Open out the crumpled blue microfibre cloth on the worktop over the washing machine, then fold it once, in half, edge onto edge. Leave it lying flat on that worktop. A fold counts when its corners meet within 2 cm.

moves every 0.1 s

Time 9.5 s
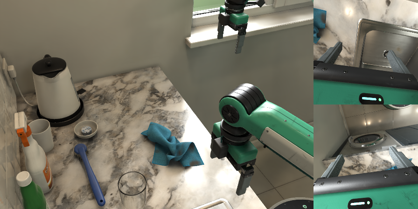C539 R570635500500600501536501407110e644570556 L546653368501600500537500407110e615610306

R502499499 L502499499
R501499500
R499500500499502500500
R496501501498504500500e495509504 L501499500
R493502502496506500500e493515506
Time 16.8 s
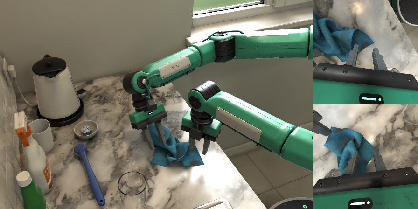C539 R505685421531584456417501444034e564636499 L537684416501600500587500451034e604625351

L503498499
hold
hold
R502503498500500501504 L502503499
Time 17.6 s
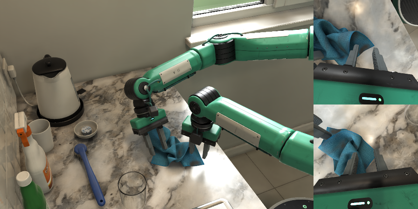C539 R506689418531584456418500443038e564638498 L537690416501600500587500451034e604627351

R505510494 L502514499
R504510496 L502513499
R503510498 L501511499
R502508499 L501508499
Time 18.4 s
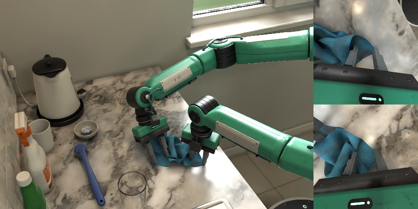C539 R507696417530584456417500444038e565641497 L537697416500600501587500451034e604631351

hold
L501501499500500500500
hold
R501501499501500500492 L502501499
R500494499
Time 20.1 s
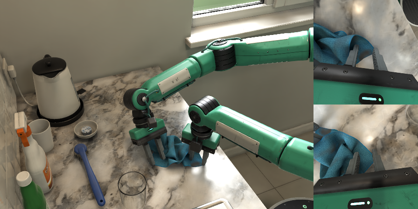C539 R505696415531585456417501444030e564641493 L537697416500600501587501451034e604631351

R505501502
R503503501 L502502499
R502504500 L502503499
R502504500
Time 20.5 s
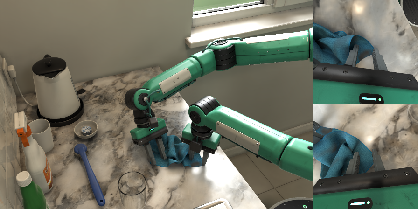C539 R505696415530585456417501444030e564641494 L537697416499600501587501451034e604632351

hold
hold
R502504500500500500494 L502503499499500499492
hold
L502503499500500499490
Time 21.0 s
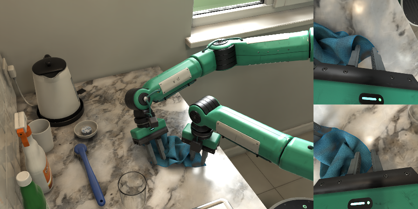C539 R505696415531584456417500444024e564641494 L537697416499600501587501451027e604631351

L502503499
R502504500501500500497 L502503499499500499504
L502503499499500499500
hold
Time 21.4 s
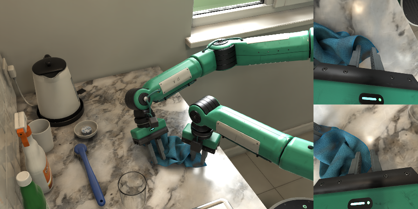C539 R506696415531584456417500444022e564641494 L537697416499600501587501451023e604632351

hold
R501504500500499500495 L502503499500500499493
hold
R502504500501500500500
hold
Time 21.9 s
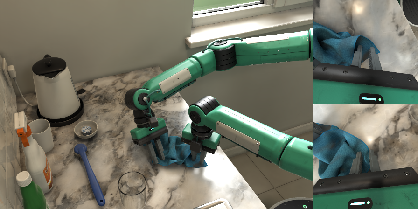C539 R506696415531584456418500443017e564642494 L537697416500600501587501451017e604632351

R501504500501500500496 L502503499499500500496
hold
L502503499500500499500
hold
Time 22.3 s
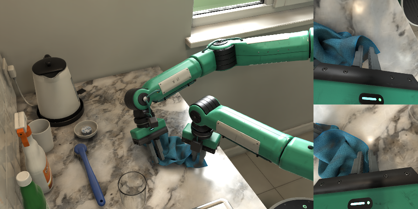C539 R505696415531584456418501443013e564641494 L537697416499600501587501451013e604632351

R502504500501500500495 L502503499500500499495
hold
R502504500500500500503 L502503499499500499503
hold
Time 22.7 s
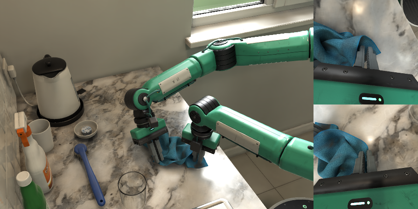C539 R506696415531584456418501443009e564641494 L537697416500600501587501451009e604632351

R502504500501500500497 L502503499500500499497
hold
hold
R501504500500500500504 L502503499499500500504
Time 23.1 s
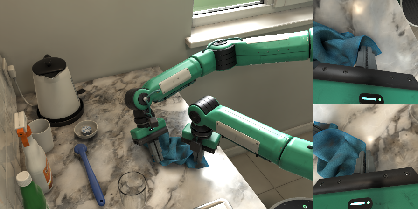C539 R506696415531584456418501443004e564641494 L537697416500600501587501451003e604632352

R501504500500500500495 L502503499499500500495
hold
L501503499500500499500
hold
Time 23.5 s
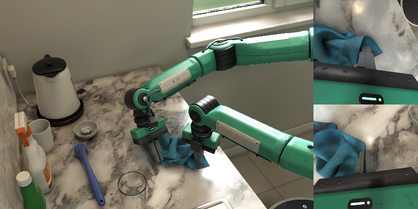C539 R505696415531584455418500443003e564642494 L537697416500600500587501451000e604631352

hold
hold
L502499498501499500500
L502494498501498500500
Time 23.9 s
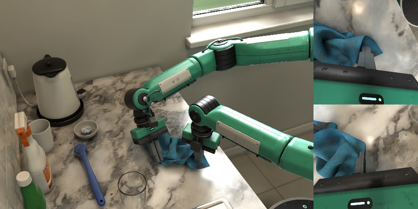C539 R505696415531584455418500443003e564642494 L538697416500600501588501452000e604631351

R502504499 L502492498501497499500
L503491498502496499514
R502504500 L504491497505493500507
L505491494507489499500
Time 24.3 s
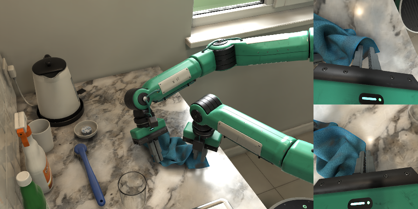C539 R505696415531584455418500443003e564642494 L538693415500600506591502460005e604630347

L506491492509486499496
L507492491509486499510
L507493491508486499500
L506494492508487498505
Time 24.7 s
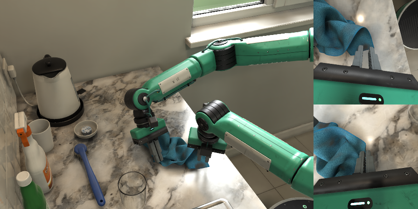C539 R505696415531584456418500443003e564642494 L541690411499598519598504481019e606632336

L505495494508487498500
L503497497508487499504
L501499501507488499500
L500501503507490499505
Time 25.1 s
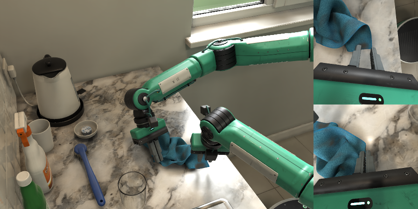C539 R505696415531584456418500443003e564642494 L541689411497596529600504499028e608635328

L500503504507490499500
L499505503506490499508
L499505503506490499500
L499505503506490500500
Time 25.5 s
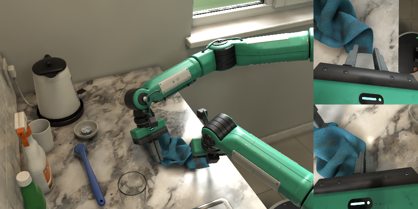C539 R505696415531584455418500443003e564642494 L541692413493592537599501515036e610639326

L499505503505491500500e504514498
L500505502505493500500
L501504501503496500500
L501504500
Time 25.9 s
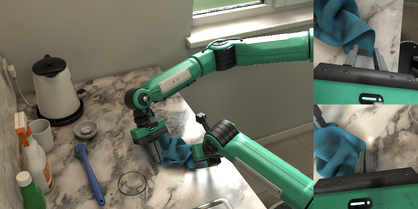C539 R505696415531584456418500443003e564642494 L540694413490590542597500524036e611644324

hold
L501501500
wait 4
L500499499
hold
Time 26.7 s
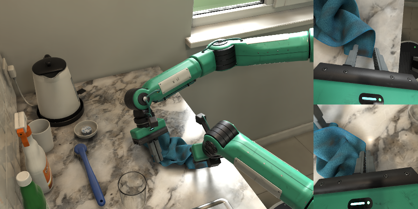C539 R505696415531584455418500443003e564642494 L540695414490590542597500523036e611644324

hold
hold
L500501498
L498503496
L498505496
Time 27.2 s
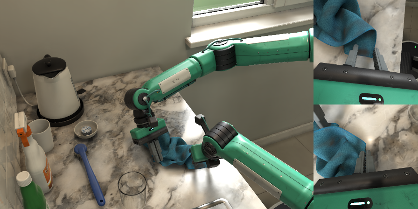C539 R505696415531584455418500443003e564642494 L540695413490590542597500523036e611645324

L500505497
L501504499
L501504499
hold
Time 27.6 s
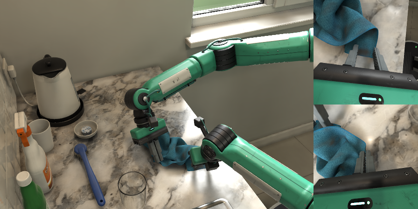C539 R505696415531584455418500443003e564642494 L539697412490590542597500523036e612645324

hold
R502504500501500500500 L501503499500500499494
hold
hold
hold
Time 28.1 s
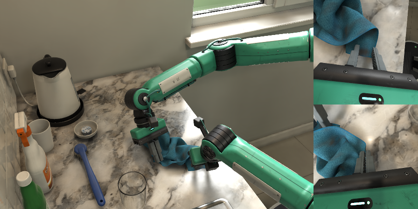C539 R505696415531584456418500443003e564642494 L539697412490590542597500523030e612645325

L502503500500500500496
hold
hold
L501503500499500500496
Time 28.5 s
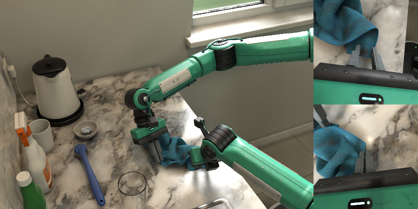C539 R505696415531584456418500443003e564642494 L539697412490590542597500523027e612646324

hold
L502503499500500499493
hold
L501503499
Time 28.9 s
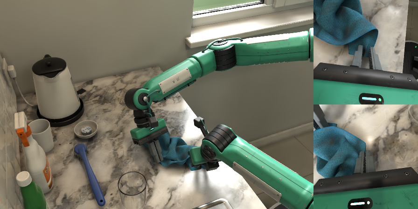C539 R505696415531584456418500443003e564642494 L539697412490590542597500523016e612645325

L501503500500500500496
hold
hold
L502503499499500499496
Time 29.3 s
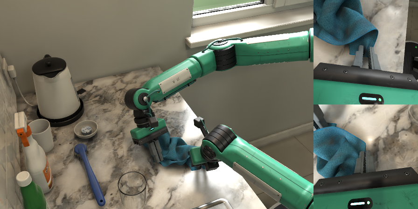C539 R505696415531584456418500443003e564642494 L539697412490590542597500523013e612646325

hold
L502503500500500500500
L502503500500500500497
hold
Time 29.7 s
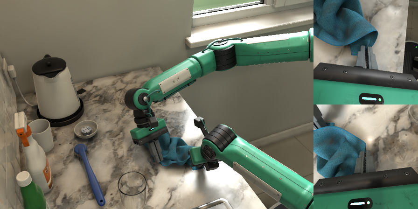C539 R505696415531584456418500443003e564642494 L539697412489590542597501523005e612645325

L501503499
hold
hold
L501503499500500500490
hold
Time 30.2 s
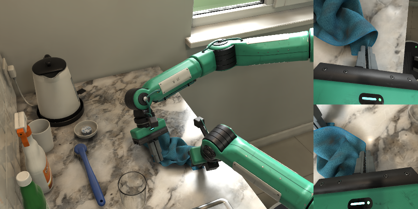C539 R505696415531584456418500443003e564642494 L539697412490590542597500523004e612645325

hold
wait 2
R501500503 L501499498
R500495506500500501500 L501494497500501501500
R498490508 L500489496
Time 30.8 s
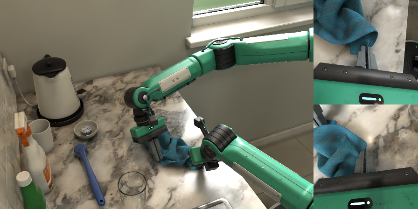C539 R505696417531584456418500443003e564641495 L539696412489590542597501523003e612645324

R499485509500501501500e500491505 L500484495500501502500
R500484510499501501500 L499483494500501502500
R499483510499500502500 L499483494500501502500
R498483511499500502500 L498483496500501502500
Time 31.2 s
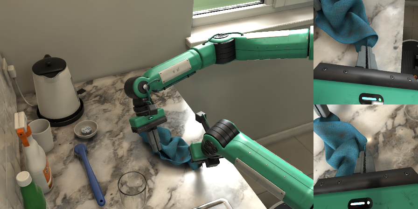C539 R504689422528584455417497444003e565638500 L538689409488590542598504521003e611642322

R498481512 L497481496501502502500
R497481513499500501500 L497480496501502503500
R496480513499500502500 L498479495500501503500
R497479513499501502500 L497479495500501503500
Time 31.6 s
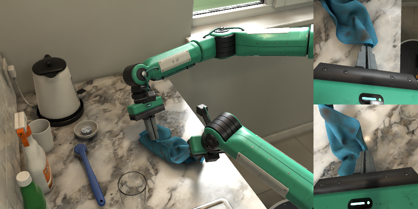C539 R502681427526584453417495444003e566635504 L536680408485589543598507519003e611638320

R497478513499501502500 L495478495501502503500
R496477512499501502500 L494477495500502503500
R496476513498501502500 L494476495500501503500
R496476514498501503500 L492475497500499505500
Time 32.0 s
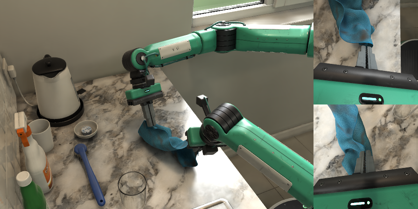C539 R499671433523584451416491446003e567631508 L533671406482588543598512517003e610633319

R496475515498502503500 L491475499500498506500
R495472515498503504500 L489473499500497506500
R495471515498503504500 L488472499500497506500
R494471515498503503500 L487473500500497506500
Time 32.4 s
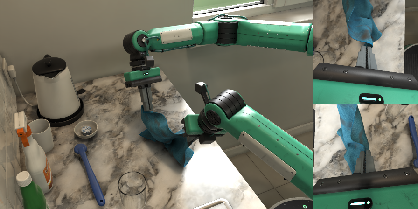C539 R497660440516584448415485449003e569627514 L527659406473586542596520521003e609627319

R493470514498503503500 L487473501500498506500
R491470514498503504500 L485473501500498507500
R490471513498503504500 L484472500500497507500
R491472512498503504500 L486472500500497506500
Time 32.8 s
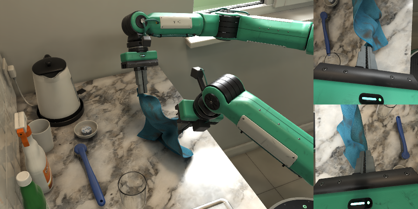C539 R493649446511583445414480453003e570623516 L521649406464584541593528524003e608620322

R492474510498503504500 L488473500500497506500
R492475510498503504500 L488474500500498506500
R493476509498502504500 L487476499499498506500
R494478508499502504500 L487478498499498505500
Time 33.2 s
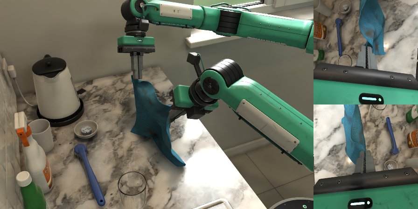C539 R488637451503581442414473458003e570619517 L514637407455581539589536527003e607614325

R494479508499502504500 L489478498499498505500
R494479508498502504500 L490479499499498505500
R494480508498502503500 L491480500498498505500
R494481507499502503500 L491481500498498504500
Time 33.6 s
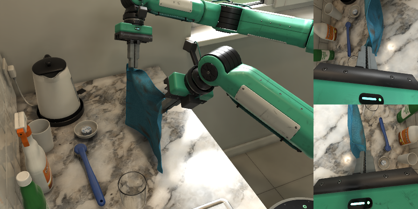C539 R485629455497580440414468461003e570616517 L509629407449578536586543528003e606609328

R494481506499502503500 L491481499499498504500
R495482505499502504500 L492483499499498504500
R496483504499502504500e499491498 L492484497499498504500
R497485504499502503500 L493484497499498504500
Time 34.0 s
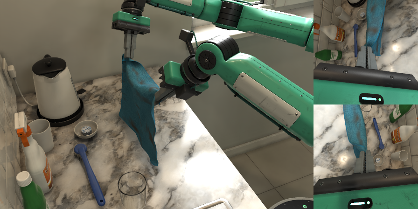C539 R482622457492579439414463464003e570612517 L504622406444576533583547530003e606604331

R497487505499501503500 L495486498499498504500
R497488504499501503500 L495487499499499504500
R496488502499501502500 L495487499499499503500
R497489501499501502500 L496489498499499502500
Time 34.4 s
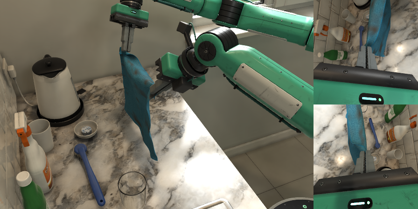C539 R479617459489577438415460466003e570610517 L501617406440574531580552531003e606601334

R498490501499501502500 L496491498499499502500
R500493501 L498494498500499502500
hold
hold
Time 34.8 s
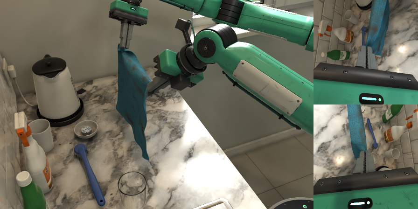C539 R479615459487577437415458467003e570609516 L500615405439573530579553532003e606600335

hold
hold
hold
L503499499
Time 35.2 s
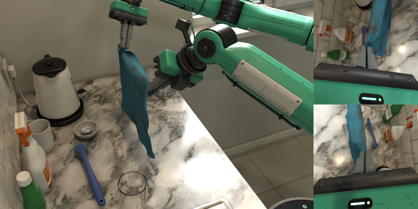C539 R479616459487577437415459466003e570609516 L500615405439573530579553532003e606600335

hold
hold
hold
hold
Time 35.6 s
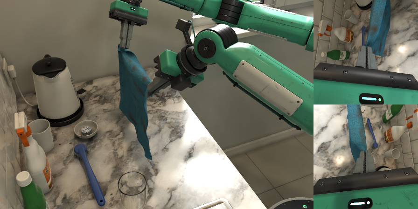C539 R479616459487577437415459466003e570609516 L500615405439573530579553532003e606600335

hold
hold
hold
hold
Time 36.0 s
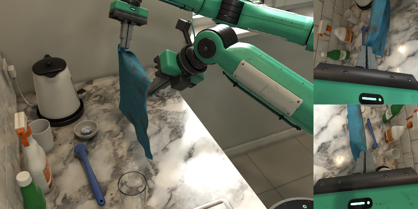C539 R479616459487577437415459466003e570609516 L500615405439573530579553532003e606600335

hold
hold
hold
hold
